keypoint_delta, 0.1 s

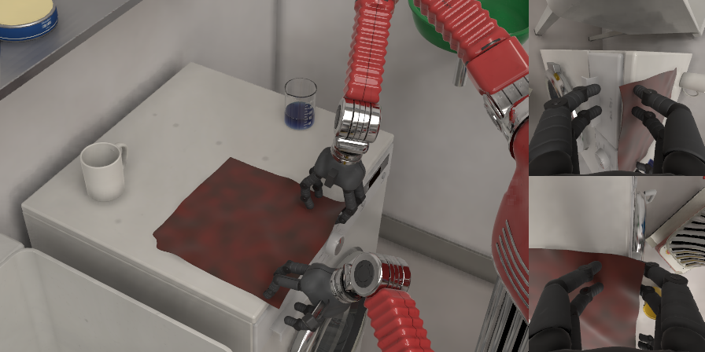R 135 1107 1142, -16 98 10, 84 19 -50, 42, tips 18 -29 147, 18 29 147, -18 29 147, -18 -29 147. L 48 1133 922, -61 70 36, -60 -71 36, 46, tips 18 31 147, 18 -31 147, -18 -31 147, -18 31 147. Camera 1973, 1 67 74, 100 -1 0

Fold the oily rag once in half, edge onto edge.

R500499499510503495493498505t500504500i500495499m500495499r500505499 L499497501512516491488487506t500488497i500517495m500516495r500483495
